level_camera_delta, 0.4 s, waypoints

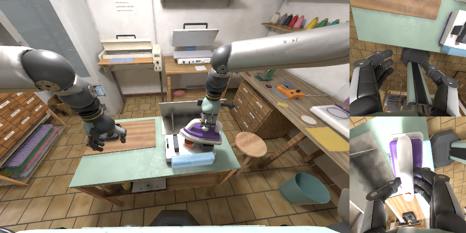R 156 430 388, 0 100 0, -14 0 -99, 22, tips 0 -21 145, 23 18 146, 0 18 146, -23 18 146. L -252 406 256, 0 100 0, 98 0 19, 64, tips 0 42 145, 23 -40 146, 0 -40 147, -23 -40 147. Base. Camera 706, 0 71 70, 100 0 0

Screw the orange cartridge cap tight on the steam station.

R456501501500477501486t500531485i500482493m500483494r500483494 L500500499500500500499t500500500i500501499m500500500r500500499 B500500500
